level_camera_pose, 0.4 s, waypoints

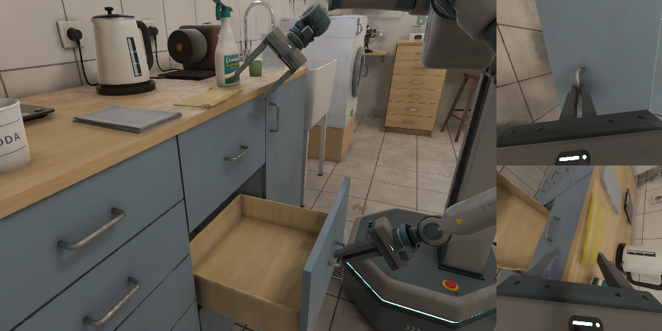R 4 162 943, -73 65 -21, -68 -71 19, 92. L 247 608 707, -73 58 35, -53 -81 25, 10. Camera 1085, -1 41 91, 100 2 0
R501540486427565479432429519092 L562652427427558535447419525010

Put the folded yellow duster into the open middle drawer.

L562652427427558535447419525021
